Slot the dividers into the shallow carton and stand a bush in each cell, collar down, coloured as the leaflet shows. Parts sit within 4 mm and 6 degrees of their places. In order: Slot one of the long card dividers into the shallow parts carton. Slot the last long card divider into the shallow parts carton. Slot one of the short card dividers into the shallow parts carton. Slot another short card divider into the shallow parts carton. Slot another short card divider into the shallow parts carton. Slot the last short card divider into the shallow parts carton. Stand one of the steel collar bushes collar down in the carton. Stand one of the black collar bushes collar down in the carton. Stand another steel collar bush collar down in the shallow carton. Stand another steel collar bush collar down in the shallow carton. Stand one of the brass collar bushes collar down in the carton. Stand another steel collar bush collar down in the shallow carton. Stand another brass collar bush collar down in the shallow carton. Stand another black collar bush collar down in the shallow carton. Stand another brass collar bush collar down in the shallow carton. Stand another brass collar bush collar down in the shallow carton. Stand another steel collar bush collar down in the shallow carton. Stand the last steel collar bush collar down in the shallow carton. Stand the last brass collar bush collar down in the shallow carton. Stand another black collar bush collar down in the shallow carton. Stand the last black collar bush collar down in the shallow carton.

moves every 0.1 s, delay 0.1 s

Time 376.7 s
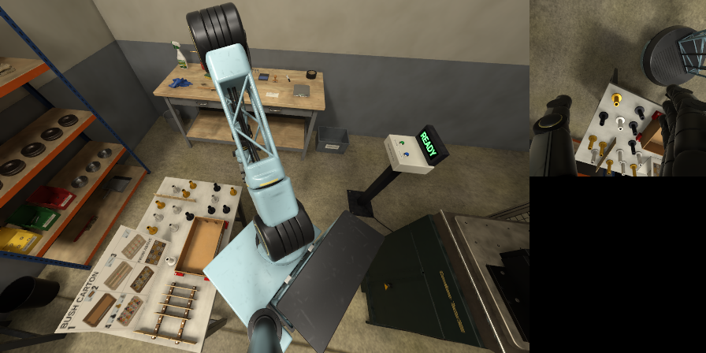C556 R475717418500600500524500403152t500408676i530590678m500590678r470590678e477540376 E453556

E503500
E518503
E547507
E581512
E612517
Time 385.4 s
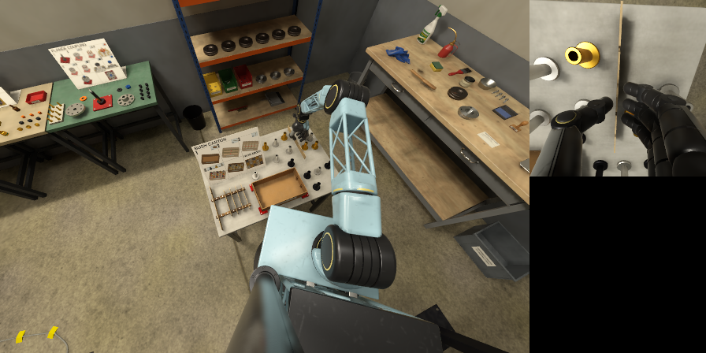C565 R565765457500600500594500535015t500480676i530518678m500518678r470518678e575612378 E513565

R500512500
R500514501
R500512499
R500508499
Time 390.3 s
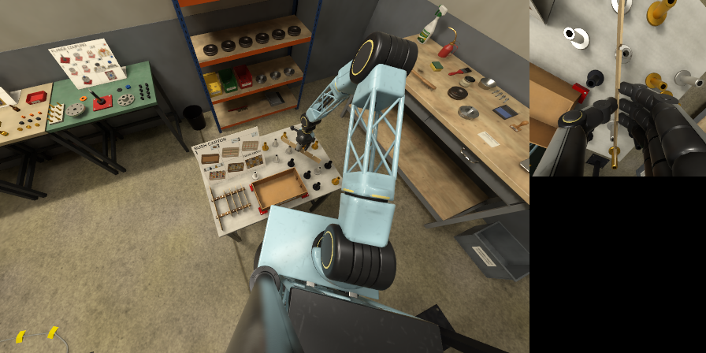C565 R564745418500600505558496581000t500489675i530509678m500509678r470509678e578571367 E513565

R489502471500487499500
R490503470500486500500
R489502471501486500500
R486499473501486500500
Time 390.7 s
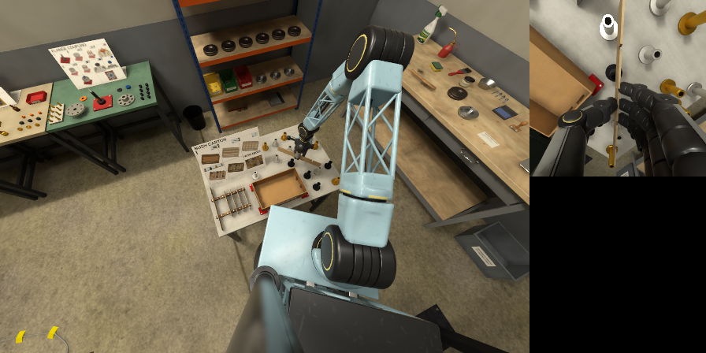C565 R559747405500600506540495592000t500489675i530509678m500509678r470509677e571567366 E513565

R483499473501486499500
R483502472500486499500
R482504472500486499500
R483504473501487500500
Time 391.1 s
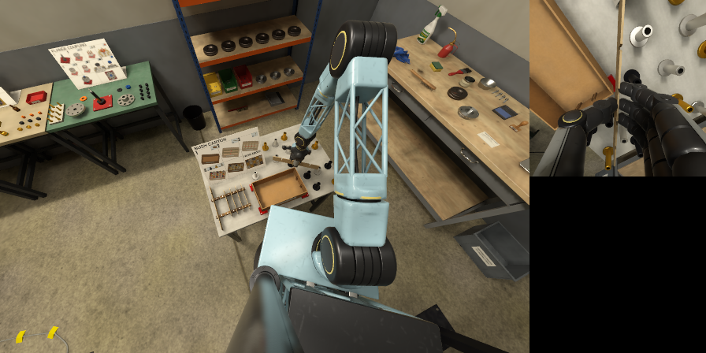C565 R552747393499600507520493598000t500489675i530509678m500509678r470509677e556565366 E513565

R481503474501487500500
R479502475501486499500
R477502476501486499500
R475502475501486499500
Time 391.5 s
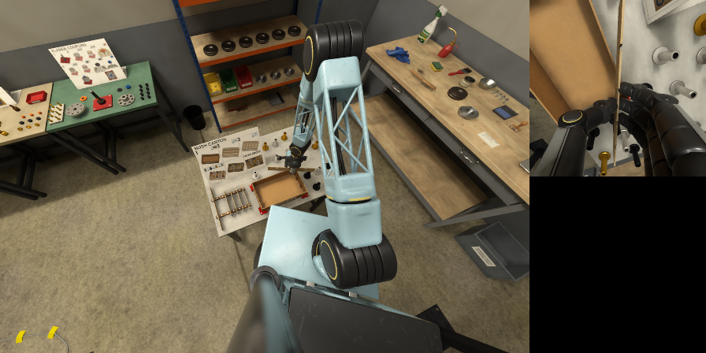C565 R543748382498600509499491600000t500489675i530509678m500509678r470509677e534565363 E513565

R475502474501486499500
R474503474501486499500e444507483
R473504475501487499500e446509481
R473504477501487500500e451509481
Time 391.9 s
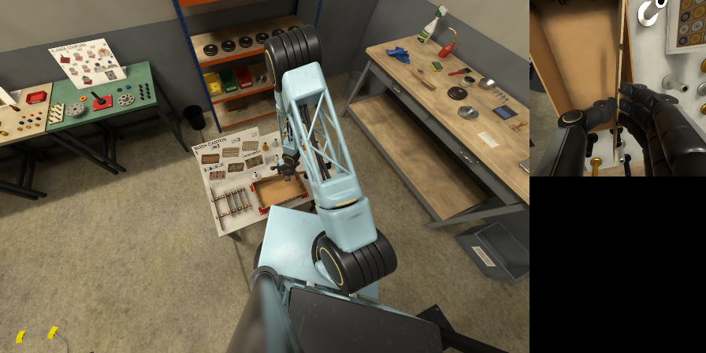C565 R532749372497599510478490597000t500489675i530509678m500509678r470509677e511567357 E513565

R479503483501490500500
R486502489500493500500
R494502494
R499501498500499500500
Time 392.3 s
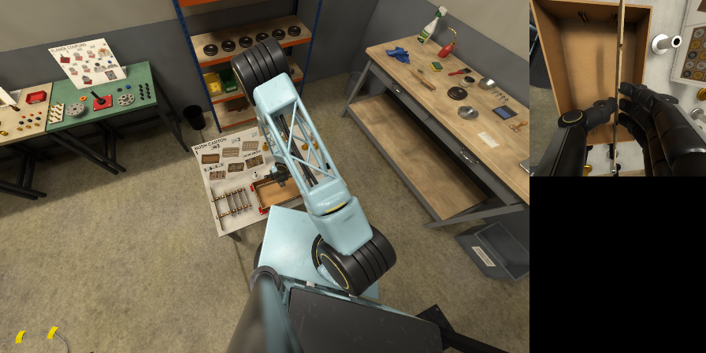C565 R524751365495599510466489593000t500489675i530509678m500509678r470509677e501569352 E513565

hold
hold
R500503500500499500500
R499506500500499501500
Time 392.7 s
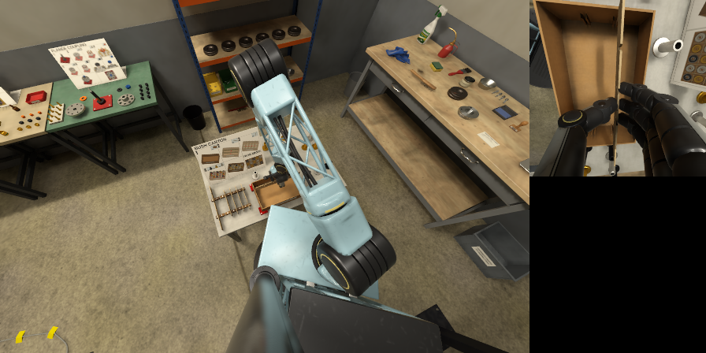C565 R524751365495599510465489593000t500489675i530509678m500509678r470509677e500570352 E513565

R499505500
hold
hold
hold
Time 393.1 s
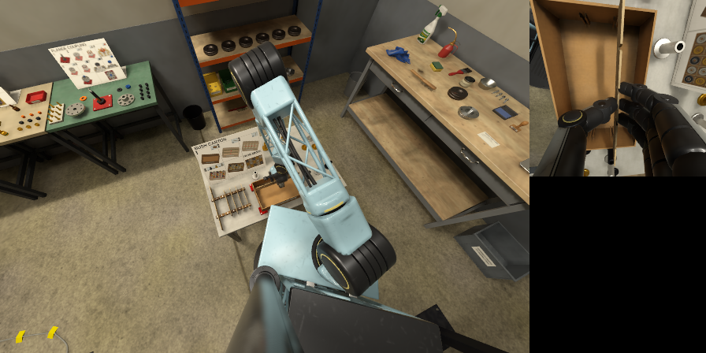C565 R523753365495599510465489593000t500489675i530509678m500509678r470509677e500572353 E513565

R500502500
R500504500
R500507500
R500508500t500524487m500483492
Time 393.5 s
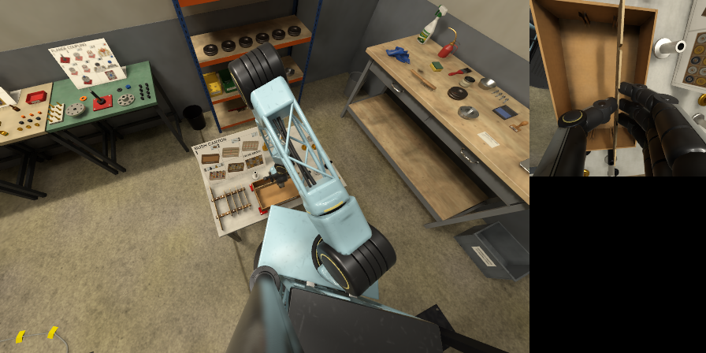C565 R523754365495599510465489593000t500489675i530509678m500509678r470509677e499573353 E513565

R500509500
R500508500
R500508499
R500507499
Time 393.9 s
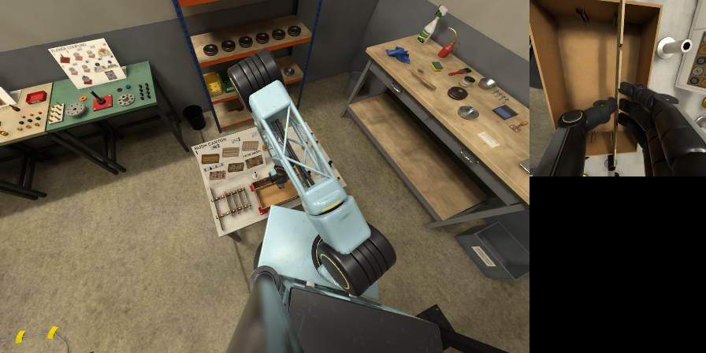C565 R523758365495599510465489593000t500489675i530509678m500509678r470509677e498577354 E513565

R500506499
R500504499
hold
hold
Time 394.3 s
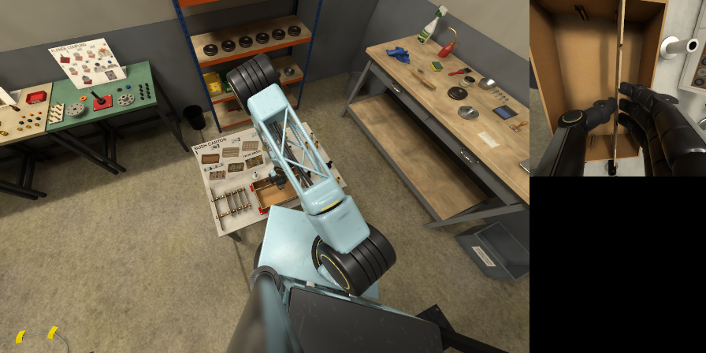C565 R523760365495599510465489593000t500489675i530509678m500509678r470509677e497579355 E513565

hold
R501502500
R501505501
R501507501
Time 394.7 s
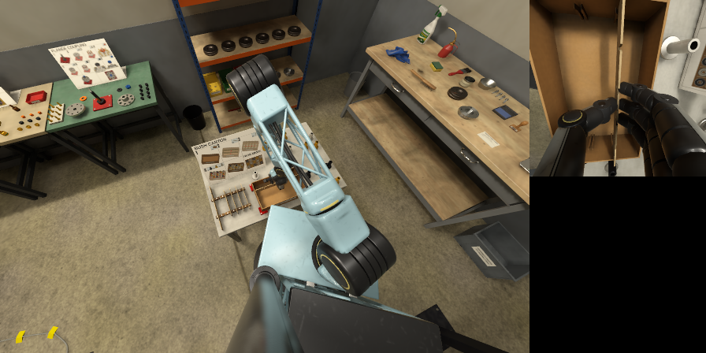C565 R524761365495599510465489593000t500489675i530509678m500509678r470509677e497581355 E513565

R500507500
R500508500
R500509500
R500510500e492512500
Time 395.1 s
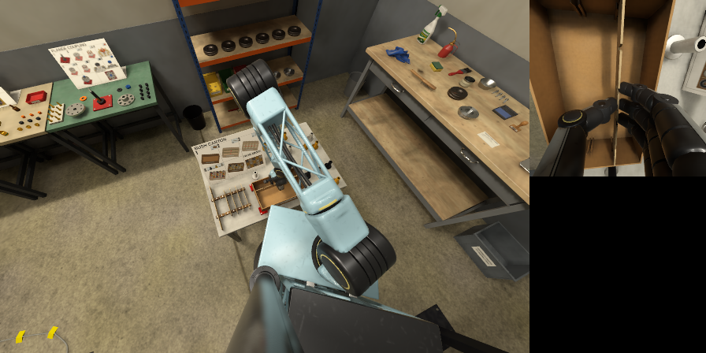C565 R524764365495599510465489593000t500489675i530509678m500509678r470509677e496584356 E513565

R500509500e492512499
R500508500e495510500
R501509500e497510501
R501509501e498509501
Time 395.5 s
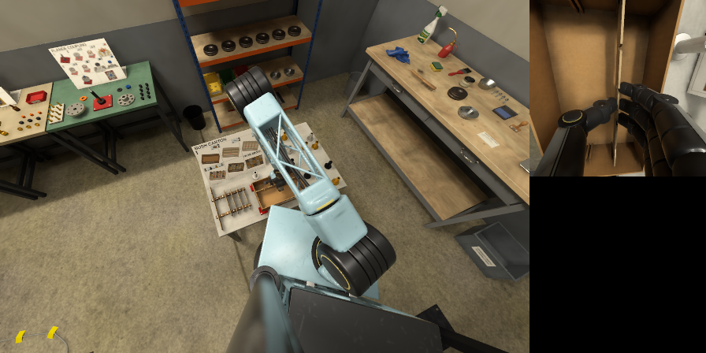C565 R524769365495599510465489593000t500489675i530509678m500509678r470509677e493589356 E513565

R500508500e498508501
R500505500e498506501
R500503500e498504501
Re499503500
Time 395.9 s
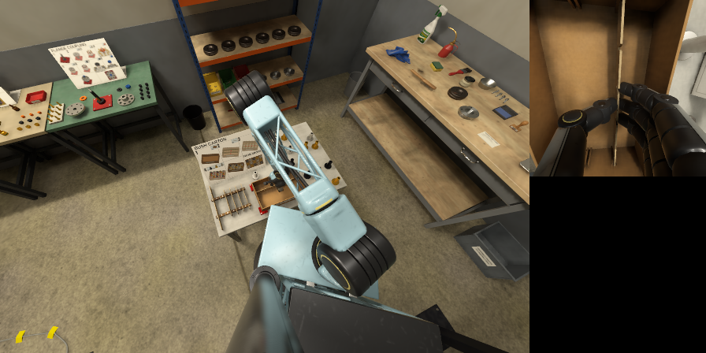C565 R523771365495599510465489593000t500489675i530509678m500509678r470509677e493592357 E513565

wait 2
R501501500
Rt500518491i500489495m500487494r500490495
Rt500506498i500496499m500495499r500496499
Rt500499500i500501500m500501500r500501500
hold
Rt500499500i500501500r500501500
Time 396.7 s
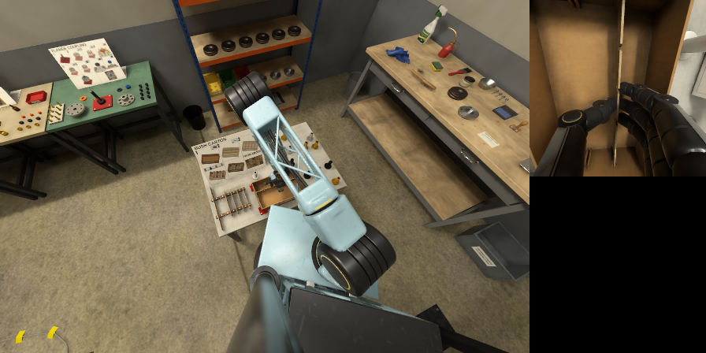C565 R523771365495599510465489593000t500487676i530510678m500510678r470510678e493592357 E513565

Ri500501500m500501500
Rt500498500i500503500m500503500r500503500
R500500500t500493500i500508500m500508500r500508500
Rt500490500i500508500m500508500r500509500
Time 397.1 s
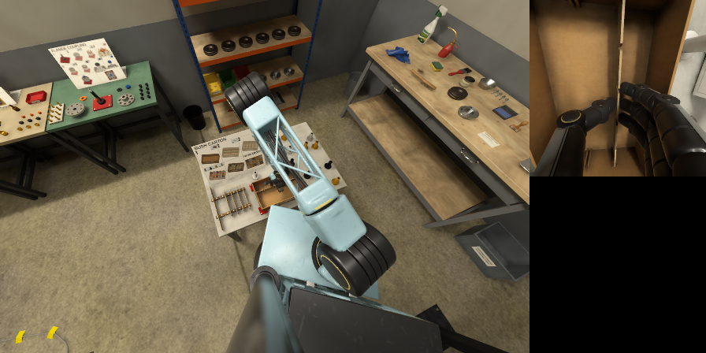C565 R524771365495599510465489593003t500486676i530512678m500512678r470512678e493592357 E513565

Rt500493500r500506500
hold
hold
hold
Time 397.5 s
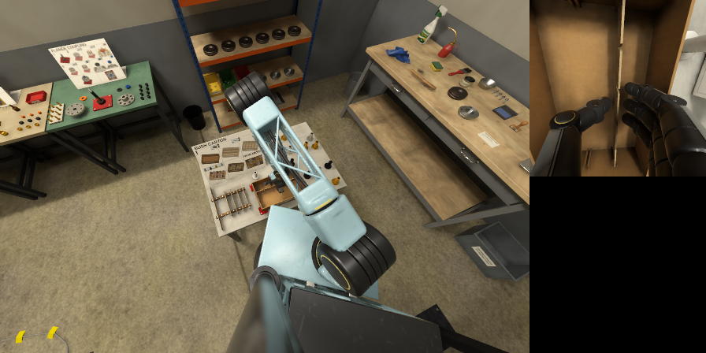C565 R523771365495599510465489593018t500478676i530519678m500519678r470519678e493592357 E513565

hold
R501489500
R501477500
R499466499
R497462499500501500500
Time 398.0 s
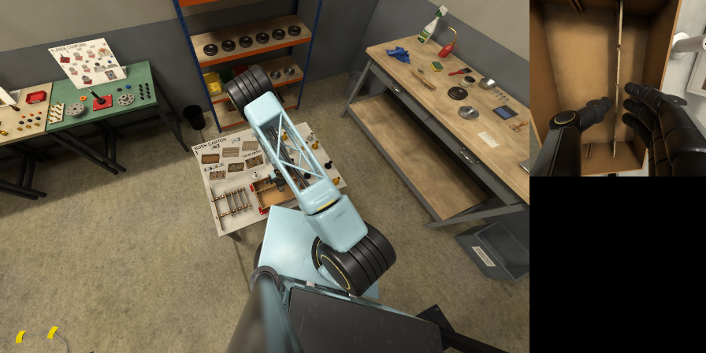C565 R523763365494599510465488593018t500478676i530519678m500519678r470519678e495583355 E513565

R490468497499506500500
R483477495498512500500
R478484492498516500500
R475488490499517500500
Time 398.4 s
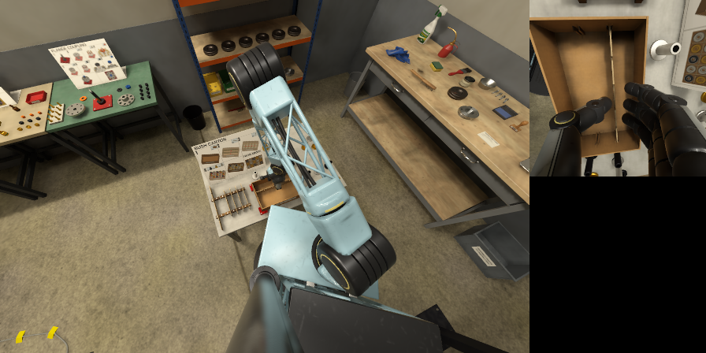C565 R517752363496599510479490597018t500478676i530519678m500519678r470519678e499569351 E513565

R471491488499517500500
R467493487498516501500
R464493487498516501500
R462494486499516500500
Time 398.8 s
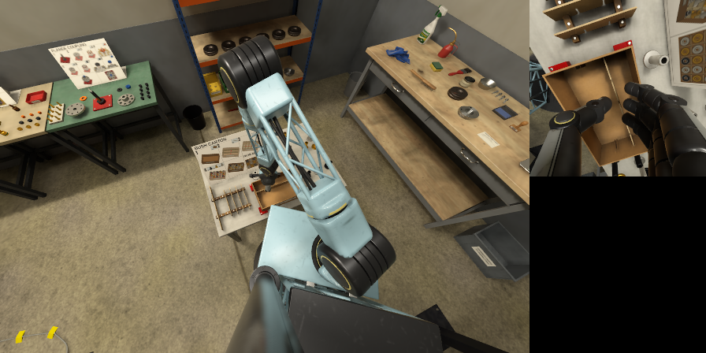C565 R504748358498600508504492600018t500478676i530519678m500519678r470519678e494564345 E513565

R460495485499516500500
R460496484499515501500
R460498485499514501500
R460500485499514501500
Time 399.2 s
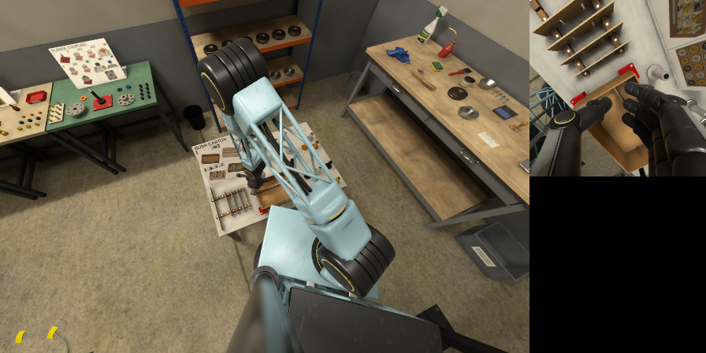C565 R486746352499600508527493596018t500478676i530519678m500519678r470519678e485562336 E513565

R458501484499514500500
R459501484498514500500
R459500484498514501500
R459501485499514501500
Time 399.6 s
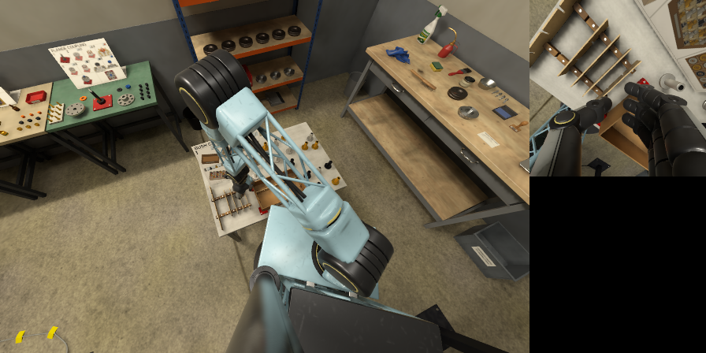C565 R469747345500600505547495588018t500478676i530519678m500519678r470519678e476563328 E513565

R458501485499514501500
R457502484499514500500
R457505484499515500500
R457508484499516501500e478513479
